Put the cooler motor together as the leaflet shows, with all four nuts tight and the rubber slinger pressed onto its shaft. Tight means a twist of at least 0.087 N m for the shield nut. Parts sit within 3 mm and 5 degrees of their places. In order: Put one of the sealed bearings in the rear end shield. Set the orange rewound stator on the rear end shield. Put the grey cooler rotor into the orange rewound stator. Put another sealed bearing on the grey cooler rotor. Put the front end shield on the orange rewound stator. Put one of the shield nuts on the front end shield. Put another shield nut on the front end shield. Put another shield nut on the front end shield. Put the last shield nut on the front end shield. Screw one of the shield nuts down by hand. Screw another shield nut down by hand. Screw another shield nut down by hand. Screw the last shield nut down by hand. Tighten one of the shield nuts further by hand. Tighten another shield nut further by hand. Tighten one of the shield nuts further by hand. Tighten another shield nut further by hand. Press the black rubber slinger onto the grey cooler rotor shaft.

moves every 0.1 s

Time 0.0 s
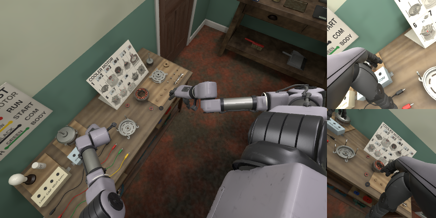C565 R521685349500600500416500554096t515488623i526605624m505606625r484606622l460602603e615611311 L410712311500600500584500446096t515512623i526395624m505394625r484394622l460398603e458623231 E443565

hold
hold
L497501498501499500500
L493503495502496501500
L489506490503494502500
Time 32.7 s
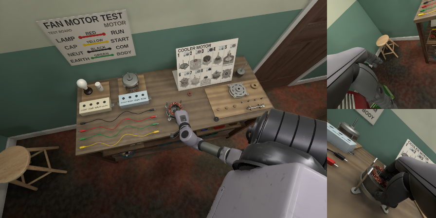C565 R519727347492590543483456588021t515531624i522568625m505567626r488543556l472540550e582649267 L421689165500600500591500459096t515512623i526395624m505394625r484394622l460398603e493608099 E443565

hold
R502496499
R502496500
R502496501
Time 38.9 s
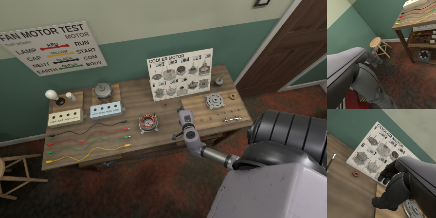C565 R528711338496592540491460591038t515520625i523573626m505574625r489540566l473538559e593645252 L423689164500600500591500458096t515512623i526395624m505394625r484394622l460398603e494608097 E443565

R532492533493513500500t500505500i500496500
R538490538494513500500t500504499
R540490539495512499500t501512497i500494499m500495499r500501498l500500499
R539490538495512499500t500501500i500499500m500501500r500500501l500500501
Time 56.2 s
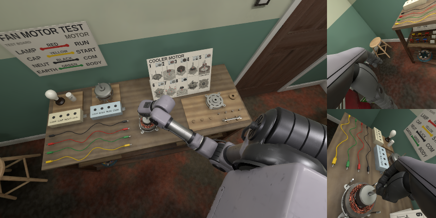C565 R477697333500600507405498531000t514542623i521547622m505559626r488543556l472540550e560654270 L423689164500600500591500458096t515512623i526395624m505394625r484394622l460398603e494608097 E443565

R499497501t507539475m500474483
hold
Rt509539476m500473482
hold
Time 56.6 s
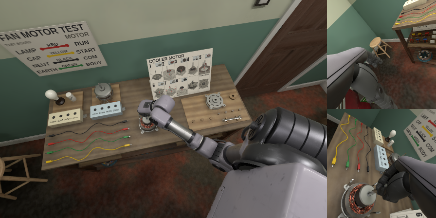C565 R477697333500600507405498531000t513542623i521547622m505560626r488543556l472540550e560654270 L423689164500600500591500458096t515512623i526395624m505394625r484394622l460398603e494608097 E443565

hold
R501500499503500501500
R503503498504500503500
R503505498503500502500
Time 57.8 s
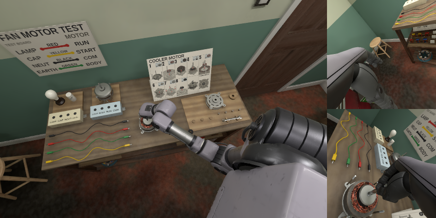C565 R478703332498599511405495530000t513542623i521547622m505560626r488543556l472540550e562654267 L423689164500600500591500458096t515512623i526395624m505394625r484394622l460398603e494608097 E443565

R500502501
R500507501
R500508500
R500506500
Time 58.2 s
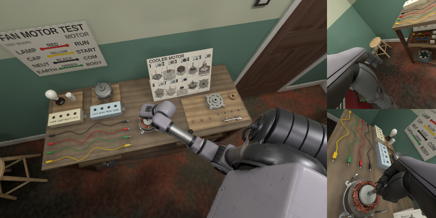C565 R478706333498599511405495530000t513542623i521547622m505560626r488543556l472540550e562654267 L423689164500600500591500458096t515512623i526395624m505394625r484394622l460398603e494608097 E443565

hold
hold
hold
R500502501
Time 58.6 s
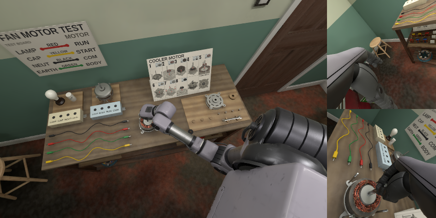C565 R478707332498599511405495530000t513542623i521547622m505560626r488543556l472540550e562654267 L423689164500600500591500458096t515512623i526395624m505394625r484394622l460398603e494608097 E443565

R500506500
R500504500
hold
hold
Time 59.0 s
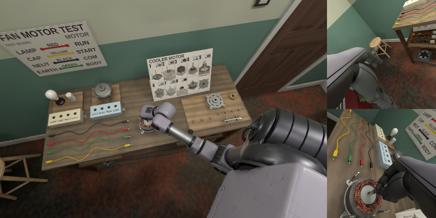C565 R478709333498599511405494530000t513542623i521547622m505560626r488543556l472540550e561654267 L423689164500600500591500458096t515512623i526395624m505394625r484394622l460398603e494608097 E443565

R500503500t506521491i499493497m500485492
Rt501500500i500499500m500499500
Rt500499500i500501500m500501500
hold
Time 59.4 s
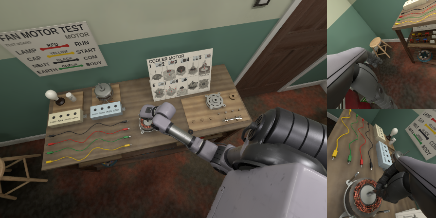C565 R478709333497599511405494530000t512539624i521547622m505562627r488543556l472540550e561654267 L423689164500600500591500458096t515512623i526395624m505394625r484394622l460398603e494608097 E443565

Rt501501499i500502500m500500499
Rt501500499i500503500m500500499
Rt501496500i501507501m500504499
Rt501490501i501516503m500507499r500498504l500499504
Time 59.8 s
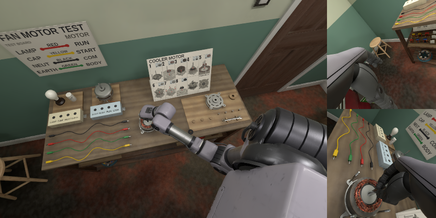C565 R478709332498599511405495530006t513538623i521552622m505565626r488543556l472540551e561654267 L423689164500600500591500458096t515512623i526395624m505394625r484394622l460398603e494608097 E443565

Rt502488501i502522504m500508499r500497506
Ri502521503m500504499r500497507l500499504
Ri501509501m500499500r500499506l500499504
Ri500499500m500497500l500499504
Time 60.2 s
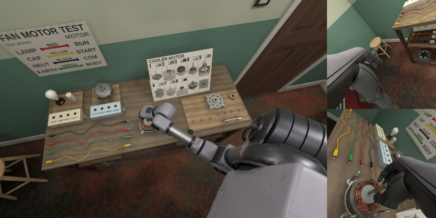C565 R478709333498599511405495530029t515527624i523573625m505570625r489540564l473539555e561654267 L423689164500600500591500458096t515512623i526395624m505394625r484394622l460398603e494608097 E443565

R500497500i499494500l500499504
R500492500r500500501
R501485500l500499501
R501476500
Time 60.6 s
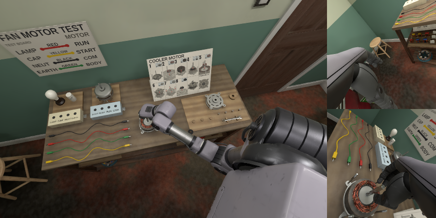C565 R478706332498599511405494530026t515527624i522567625m505568625r489540566l473538559e562654267 L423689164500600500591500458096t515512623i526395624m505394625r484394622l460398603e494608097 E443565

R506477510499500500500t500495500i500505500m500504500
R516487526497500500500t500492500i501508500m500508500
R526500539496500499500t500492500
R529512543497500499500
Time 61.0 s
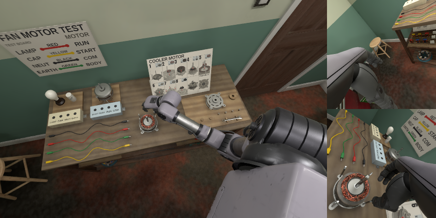C565 R484700342498600508405496531039t515520624i523574625m505574625r489540566l473537559e569652279 L423689164500600500591500458096t515512623i526395624m505394625r484394622l460398603e494608096 E443565

R529521542497500499500
R529525540497500499500i500501500
R528528540497500500500
R526531538497500500500
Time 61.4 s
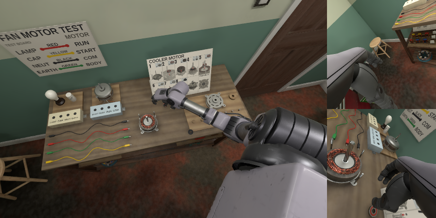C565 R498713361499600502405499530043t515518624i523576625m505576625r489540566l473537559e577646296 L423689164500600500591500458096t515512623i526395624m505394625r484394622l460398603e494608096 E443565

R521530531498500499500
R515528521498500499500
R508521511
R504510505
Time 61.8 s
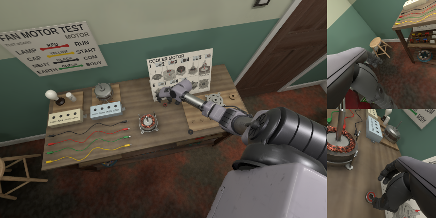C565 R503723369500600499405500530043t515518624i523576625m505576625r489540566l473537559e572644304 L423689164500600500591500458096t515512623i526395624m505394625r484394622l460398603e494608097 E443565

hold
hold
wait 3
R500501499
hold
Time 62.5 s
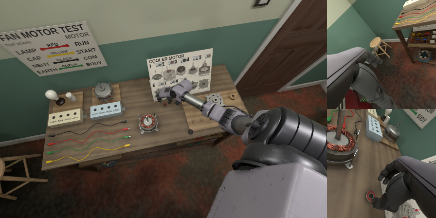C565 R503723369500600500405500530043t515518624i523576625m505576625r489540566l473537559e572644304 L423689164500600500591500458096t515512623i526395624m505394625r484394622l460398603e494608097 E443565

hold
hold
R503504500
R505509500500501500500
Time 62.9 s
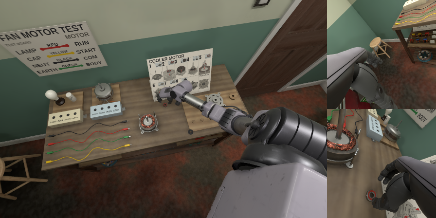C565 R504724369500600500405500530043t515518624i523576625m505576625r489540566l473537559e572644304 L423689164500600500591500458096t515512623i526395624m505394625r484394622l460398603e494608097 E443565

R504517500
R501522500
R500522500
R500518500
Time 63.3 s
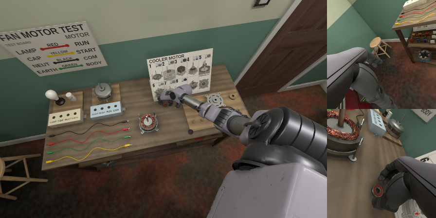C565 R505733369500600500405500531043t515518624i523576625m505576625r489540566l473537559e567644304 L423689164500600500591500458096t515512623i526395624m505394625r484394622l460398603e494608097 E443565

R500512500
R500506500
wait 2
Rt500501500i500499500m500499500
Rt500504500i500496500m500495500
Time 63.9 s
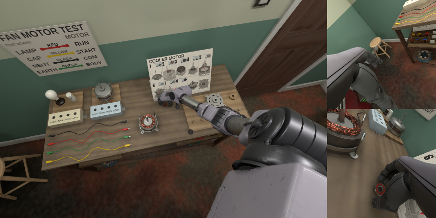C565 R505735369500600500405500531042t515518624i523575625m505575625r489540566l473537559e565645304 L423689164500600500591500458096t515512623i526395624m505394625r484394622l460398603e494608097 E443565

hold
Rt500504500i500496500m500495500
Rt500504500i500496500m500495500
Ri500496500
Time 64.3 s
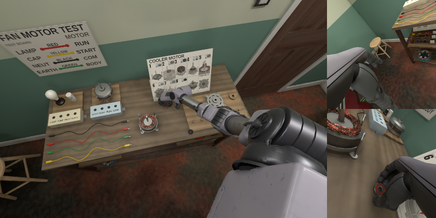C565 R505735369500600500405500531034t515522624i523571625m505569625r489540566l473537559e565645304 L423689164500600500591500458096t515512623i526395624m505394625r484394622l460398603e494608097 E443565

Rt500503500i500496500m500495500
Rt500504500i500496500m500495500
Ri500496500m500495500
R500500500t500499500i500495500m500501500
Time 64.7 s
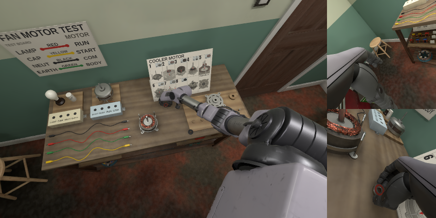C565 R505735369500600500405500531027t515523624i522566625m505565626r489540566l473537559e565644304 L423689164500600500591500458096t515512623i526395624m505394625r484394622l460398603e494608097 E443565

R500493499t500499500i500495500m500501500
R499486498500499500500t500502500i500499500m500498500
R494480493500497500500t501510498i500499499m500495498r500500499l500500499
R488478486500494500500t501514497i500497498m500492497r500500497l500500498
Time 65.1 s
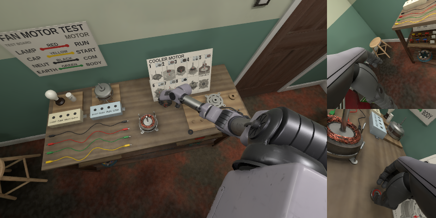C565 R504730368500600500404500529023t515525624i522564625m505563625r489540566l473537559e569645303 L423689164500600500591500458096t515512623i526395624m505394625r484394622l460398603e494608096 E443565

R481473479500492500500t500501500i500499500m500499500r500500501l500500501
R476469474500492500500t500499501i500498501m500498501
R474466471499492500500t500499502m500498502r500500502
R475466470499492500500i500496501m500496501
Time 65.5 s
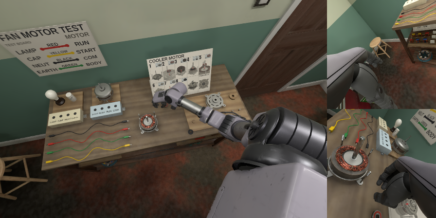C565 R493715356501600500401501517015t515530624i522561625m505559625r489540566l473537560e572646298 L423689164500600500591500458096t515512623i526395624m505394625r484394622l460398603e494608097 E443565

R476467471499492500500t500504500i500495500m500495500
R475467471499492500500t500505500i499494500m500494500
R474468471500492500500t500505500i499493500m500494500
R474472472500492500500t500504500i499494500
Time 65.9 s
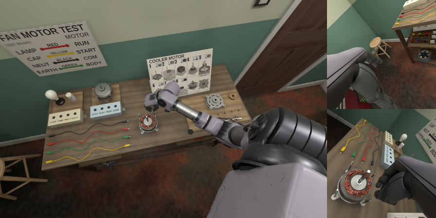C565 R483701343501600501400501505003t515535624i521554626m505552626r489540566l473537560e569649292 L423689164500600500591500458096t515512623i526395624m505394625r484394622l460398603e494608097 E443565

R478483476499492500500t500505500
R482492481499492500500t500505500
R491498490t500505500
R497500497t500503499i500499499m500499499
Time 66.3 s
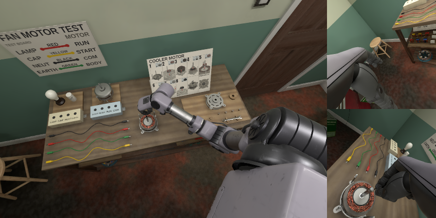C565 R477698337501600500400501497000t515540625i521552626m505551626r489540566l473537560e562651287 L423689164500600500591500458096t515512623i526395624m505394625r484394622l460398603e494608097 E443565

Rt500507497i500495498m500496498r500500499l500500499
Rt501512495i499492497m500494497r500500497l500500497
R502500503t502514495i499492497m500494497
R513503514500505500500t501505498i500500499m500502499r500500499l500500499
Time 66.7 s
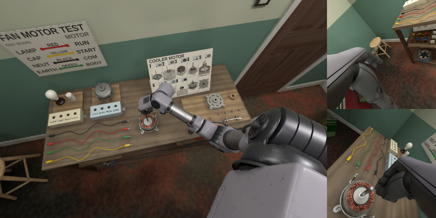C565 R478698338501600500400501498000t515542623i521551626m505548624r489540564l473537557e562651288 L423689164500600500591500458096t515512623i526395624m505394625r484394622l460398603e494608097 E443565

R524508526500510500500t500488500i501514500m500517501r500500501l500500501
R530516533500511500500t500477501i502521500m500525502r500500502l500500502
R530522534500509501500t500477501i502521500m500523501r500500502l500500502
R528526534500509501500i501514500
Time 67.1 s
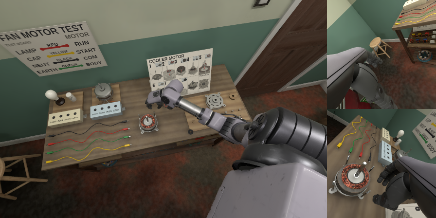C565 R490706352500600499401500512036t515521624i523572625m505573626r489540566l473537559e572647296 L423689164500600500591500458096t515512623i526395624m505394625r484394622l460398603e494608096 E443565

R529529534501509500500t500494500
R528530533501509500500i500502500
R528530532500509500500
R523524526500508500500
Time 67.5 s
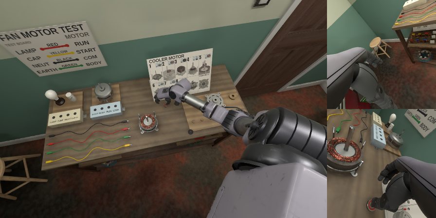C565 R502718365500600499403500526043t515518624i523576625m505576625r489540566l473537560e575644302 L423689164500600500591500458096t515512623i526395624m505394625r484394622l460398603e494608096 E443565

R516517518501507500500
R508509508501504500500
R503503502
hold
hold
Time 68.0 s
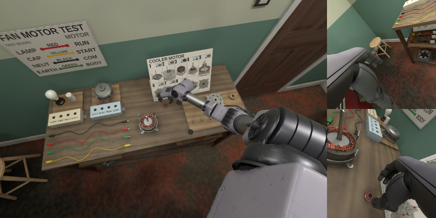C565 R505722369500600500405500530043t515518624i523576625m505576625r489540566l473537560e575643304 L423689164500600500591500458096t515512623i526395624m505394625r484394622l460398603e494608096 E443565

R502510499
R503520498
R503524498
R501522500
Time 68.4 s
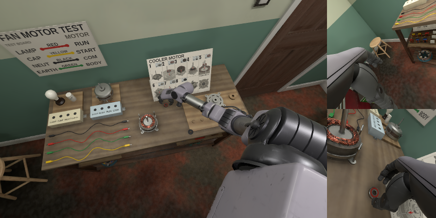C565 R506728368500600499405500530043t515518624i523576625m505576625r489540566l473537560e571644304 L423689164500600500591500458096t515512623i526395624m505394625r484394622l460398603e494608097 E443565

R500518500
R499515500
R500510500
R500505501
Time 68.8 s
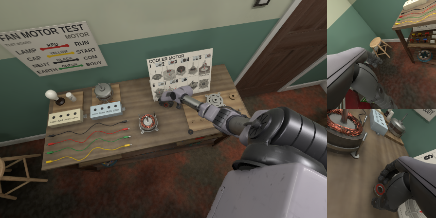C565 R506735368500600499405500530043t515518624i523576625m505576625r489540566l473537560e566644304 L423689164500600500591500458096t515512623i526395624m505394625r484394622l460398603e494608097 E443565

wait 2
Rt499501500
Rt499504500i500497500m500497500
Rt499505500i500495500m500495500
hold
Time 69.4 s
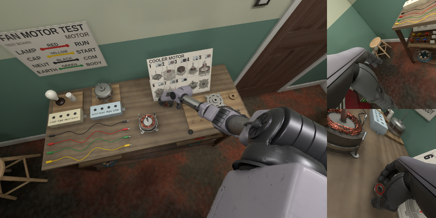C565 R506735369500600500405500530042t516518624i523575625m505574625r489540566l473537560e566644304 L423689164500600500591500458096t515512623i526395624m505394625r484394622l460398603e494608097 E443565

Rt500505500i500495500m500495500
Rt500505500i500495500m500495500
Rt500505500i500495500m500495500
Rt500506500i499495500m500495500
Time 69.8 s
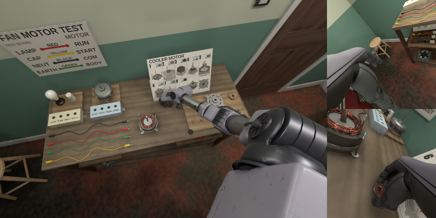C565 R506735369500600499405500530033t515520625i522569625m505568625r489540566l473537560e566644304 L423689164500600500591500458096t515512623i526395624m505394625r484394622l460398603e494608096 E443565

Rt500507500i499495500m500495500
Ri499494500m500495500
Rt500508499i499494500m500495500
Rt500507498i500498499m500499499
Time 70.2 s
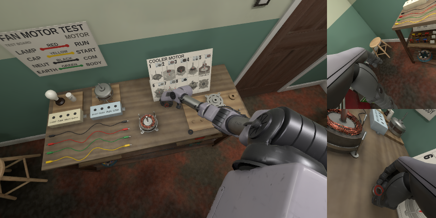C565 R506735369500600499405501530026t515521625i522563626m505562626r489540566l473537560e566644304 L423689164500600500591500458096t515512623i526395624m505394625r484394622l460398603e494608096 E443565

R500500499t500513497i500496498m500497498r500500498l500500498
R500495498t501519495i500494497m500495497r500500497
R500489499t502519496i499491498m500492497l500500497
R500485501t502517496i499491497r500500497
